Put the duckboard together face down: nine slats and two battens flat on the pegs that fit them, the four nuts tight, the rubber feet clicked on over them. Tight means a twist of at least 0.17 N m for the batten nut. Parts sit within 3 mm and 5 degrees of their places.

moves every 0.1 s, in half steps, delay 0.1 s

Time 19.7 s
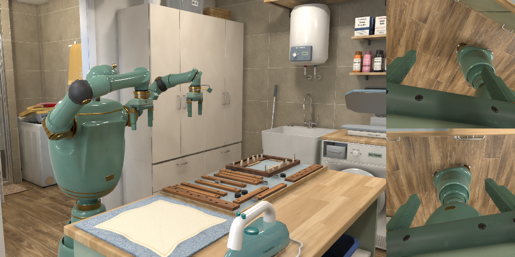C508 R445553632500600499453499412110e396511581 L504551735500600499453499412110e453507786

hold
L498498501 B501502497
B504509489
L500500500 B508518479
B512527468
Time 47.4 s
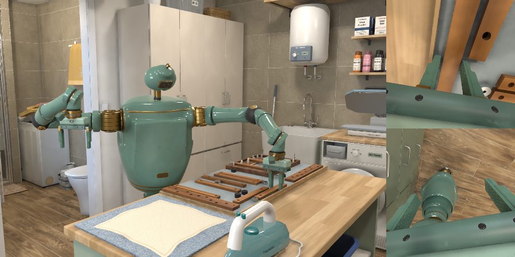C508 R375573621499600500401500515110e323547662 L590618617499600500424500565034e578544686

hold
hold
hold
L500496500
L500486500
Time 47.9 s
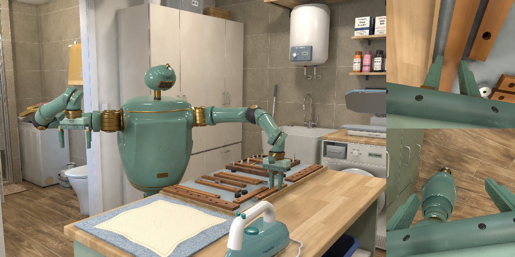C508 R375573621499600500401500515110e323547662 L590618617500600499424500565027e579544687

L500472500
L499464503
L499462503e499476504
L500476500
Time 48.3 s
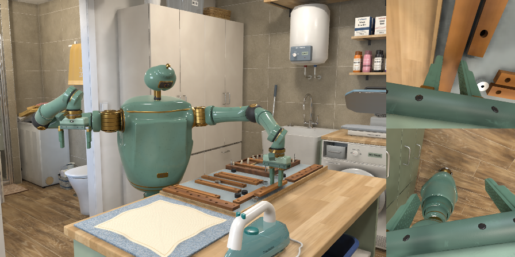C508 R375573621499600500401500515110e323547662 L590613617500600499424501565027e579542687

hold
hold
hold
L504480518500504500500
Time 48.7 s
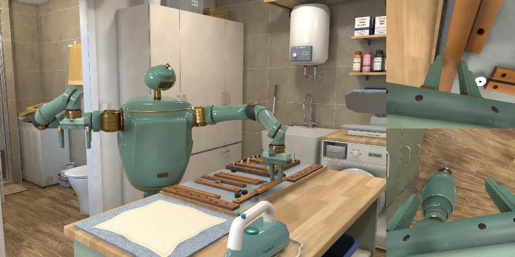C508 R375573621499600500401500515110e323547662 L590611617500600499424500565027e578540687

L510462537500512500500
L523456570501526502500
L534462603501538502500
L540472622501542502500
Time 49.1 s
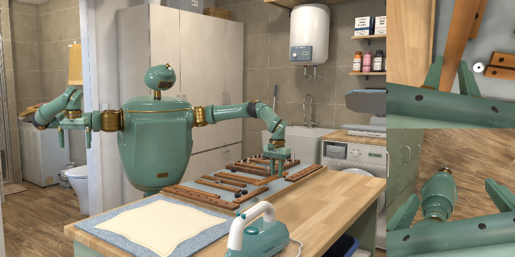C508 R375573621500600500401500515110e323547662 L591606622500600499429501570027e582537696

L539480626502544499500
L540488628502546499500
L540492628503548501500
L540496628503546501500
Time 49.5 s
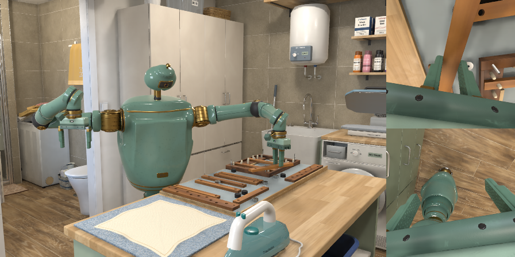C508 R375573621500600500401500515110e323547662 L600600650501600499458502591027e589540722

L540498630503546501500
L540500630502546499500
L540502628502548499500
L542504627502548499500e467552586
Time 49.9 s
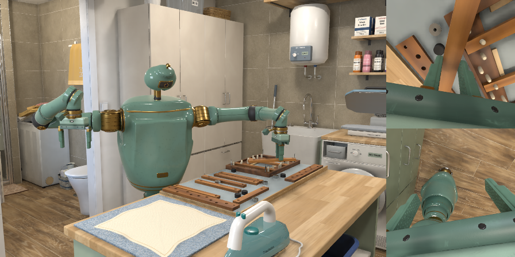C508 R375573621500600500401500515110e323547662 L608599674500600499486501599027e587549747

L542506627503546501500e464558577
L540510628503546501500e461558567
L540512630502546499500e459554560
L540514630502546499500e458548552
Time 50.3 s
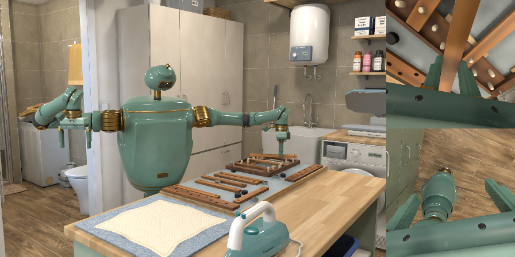C508 R375573621500600500401500515110e323547662 L616600700500600499520501598027e579561764

L539516626502546499500e463538542
L535518615504542499500e469526533
L530522599504534499500e475520525
L520522569502524499500e482514516
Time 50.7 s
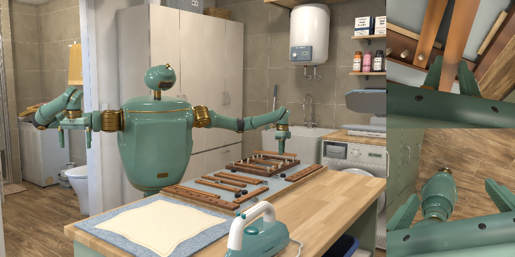C508 R375573621500600500401500515110e323547662 L625603730501600500554500584027e570570773

L512520542500516500500e492510507
L506512519
hold
hold
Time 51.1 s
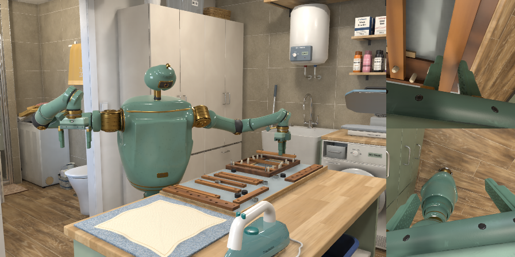C508 R375573621500600500401500515110e323547662 L628607740501600500564500577027e568572775

hold
L500510500501500502500
L502524499
L502528499
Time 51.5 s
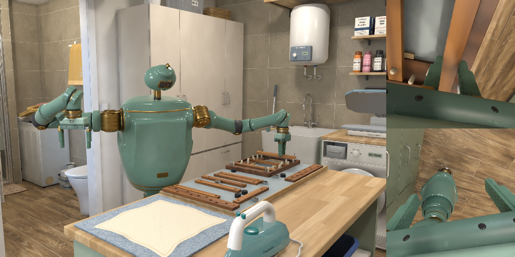C508 R375573621500600500401500515110e323547662 L628609740500600500564500577027e568573775

L500526500
L500516500
L499506503
hold
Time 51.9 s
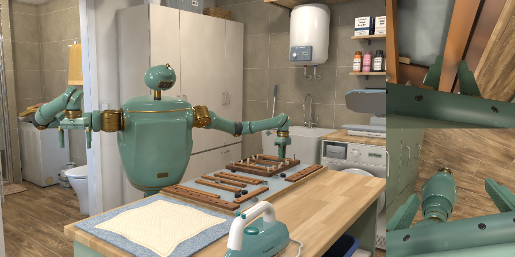C508 R375573621500600500401500515110e323547662 L629613740500600500564500577027e567575775

L500500500
L500500500
hold
L500500500500500500515
L500500500500500500509
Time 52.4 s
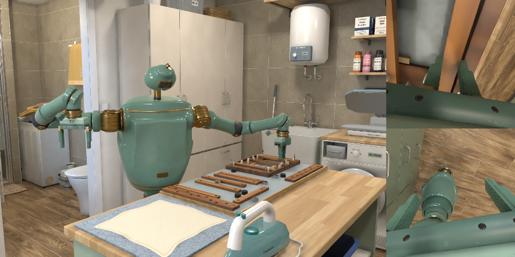C508 R375573621500600500401500515110e323547662 L628613740500600500564500577032e567575775

L499498498
L494484487500496500500
L486468469500490500500
L469460437500480500500e517468494
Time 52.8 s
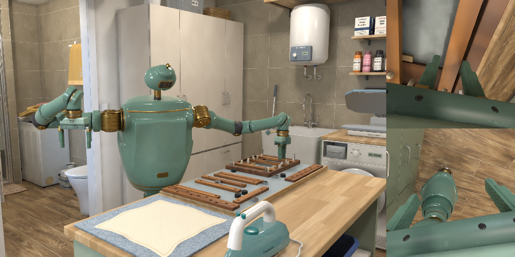C508 R375573621499600500401499515110e323547662 L628611738501600500562499578036e567574775

L457464407500470500500e522462489
L449472390500464500500e530456477
L446478385499462503500e536454467
L443482384499462503500e538460456
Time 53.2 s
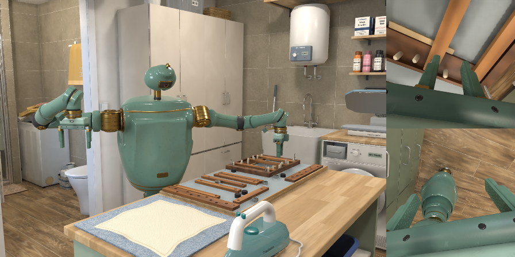C508 R375573621499600500401499515110e323547662 L619605718501600501544499590036e572566773

L443484384498462501500e540460447
L444488381498460501500e540460436
L444492381500460500500
L444492381500462500500
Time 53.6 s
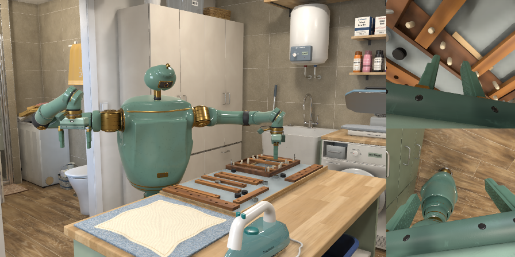C508 R375573621499600500401499515110e323547662 L608602696500600500520500598036e580557762

L442494382498462501500
L444494381498460501500
L444496381498460501500
L444498381498462501500
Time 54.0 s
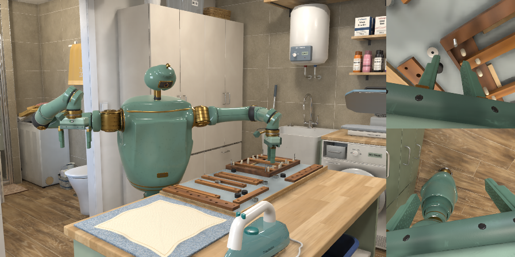C508 R375573621499600500401499515110e323547662 L595601668500600501488499599036e587548743

L444500381498462501500
L444502381498462501500e492464385
L444506381497460499500
L447508383497460499500
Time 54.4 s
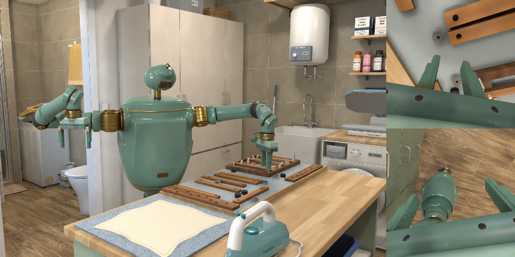C508 R375573621499600500401499515110e323546662 L585602646498600501464499593036e588541718

L445512383498462501500
L447516383497462499500
L448520385497462499500
L452528398497466499500
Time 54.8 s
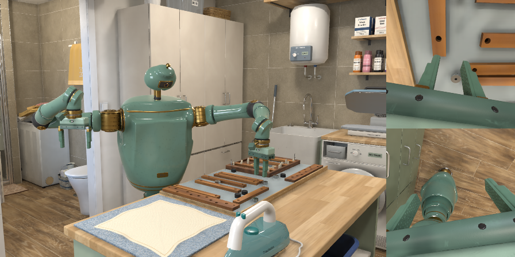C508 R375573621499600500401499515110e323546662 L572606619499600501437498577036e581538693

L462534416497474499500
L476534447497482499500
L489528472
L499516490497496499500
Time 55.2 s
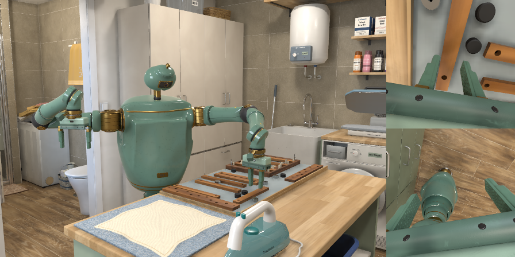C508 R375573621499600500401499515110e323546662 L565613604498600501424498565036e570542675

hold
hold
hold
L500506500
L500514500e497500499
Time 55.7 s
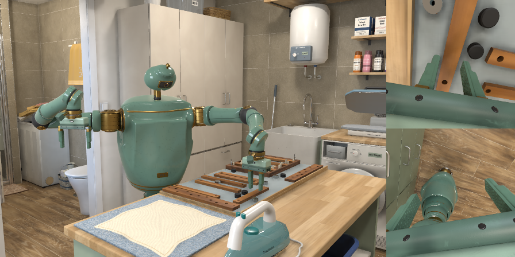C508 R375573621500600500401500515110e323546662 L565614603499600500424499565036e569544674

L500516500
L500514500
L501510502
hold
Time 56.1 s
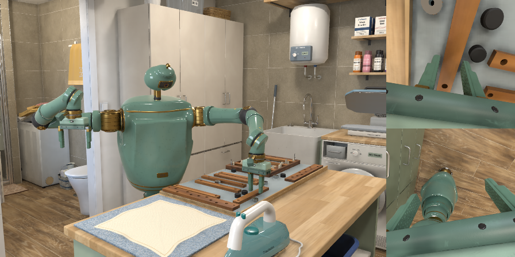C508 R375573621500600500401500515110e323547662 L565617603499600500424499565036e569544673

hold
L498500501500502500464
hold
hold
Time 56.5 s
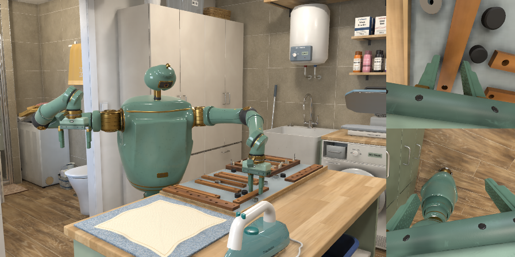C508 R375573621500600500401500515110e323547662 L565618603499600500424499565034e569545673

hold
L500496500
L500486500
L500472500
L501464502
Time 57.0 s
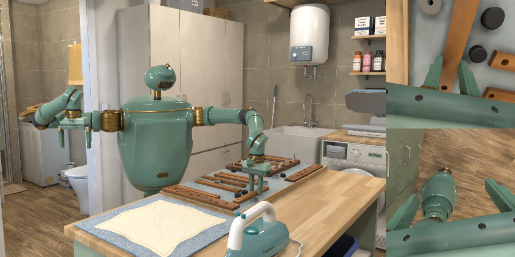C508 R375573621499600500401500515110e323547662 L565617603499600500424499565027e569544673

L501462502
L501476502
hold
L500498500
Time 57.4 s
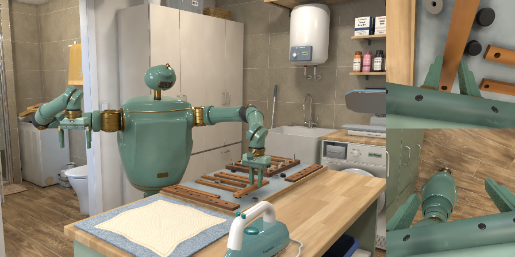C508 R375573621500600500401500515110e323547662 L565611603499600500424499565027e569541674

L500498500
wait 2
L507482516498504501500
L517466539498512501500
L530462572500524500500
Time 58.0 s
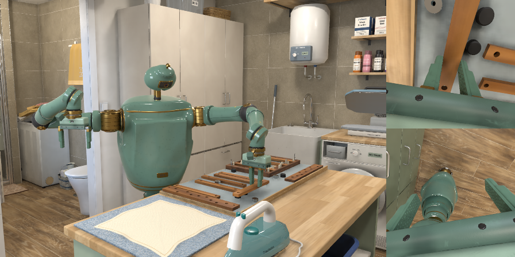C508 R375573621500600500401500515110e323547662 L566609604499600500425499566027e570540675

L542468602502534499500
L551474618502540499500e561488615
L552480622503542501500e552498620
L551486624503542501500e543508625
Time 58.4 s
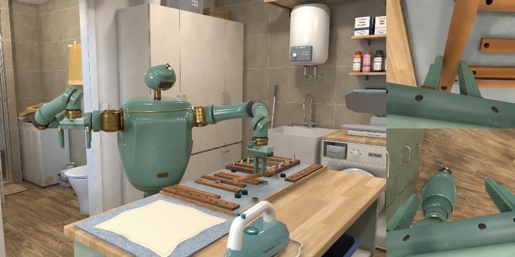C508 R375573621500600500401500515110e323547662 L574602623500600499442501581027e582537695

L551490624503542501500
L553492624502542499500
L553494624502542499500
L553496624502542499500
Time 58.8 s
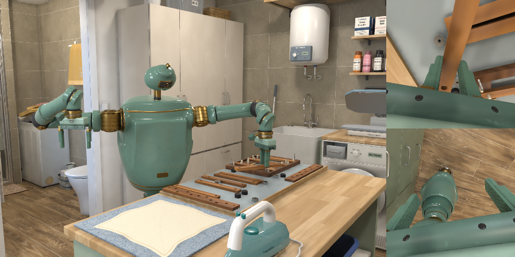C508 R375573621500600500401500515110e323547662 L585600648500600498469501595027e589540722

L553498624502542499500
L553500624503542501500
L553502624503542501500
L553504624502542499500
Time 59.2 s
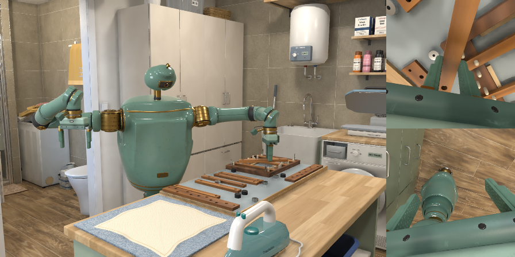C508 R375573621500600500401500515110e323547662 L596599674500600498499502600027e586549747

L553504624502542499500e459550587
L553506624502542499500e455556576
L553510624502542499500
L553512624502542499500
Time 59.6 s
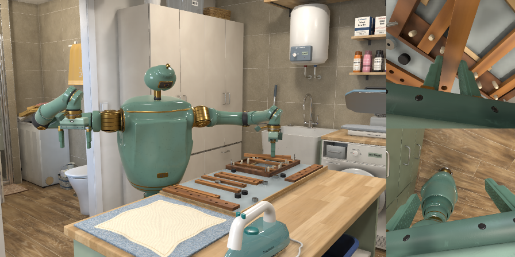C508 R375573621500600500401500515110e323547662 L606600700500600499529501596027e578560766

L553516624502540499500
L547520611502536499500
L539522594502532499500
L528522567502522499500
